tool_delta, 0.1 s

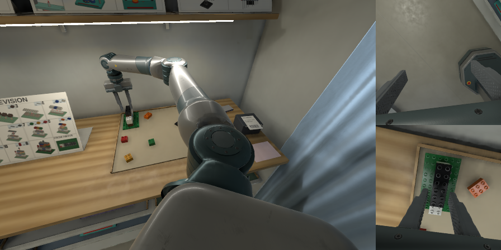R -368 465 688, 0 100 0, 95 0 30, 42. L -567 154 -418, 0 100 0, 30 0 95, 128. Base. Head -72 41. Camera 578, 0 66 75, 100 0 0

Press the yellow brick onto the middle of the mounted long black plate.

R433499490500500492505 L500500500 B500500500
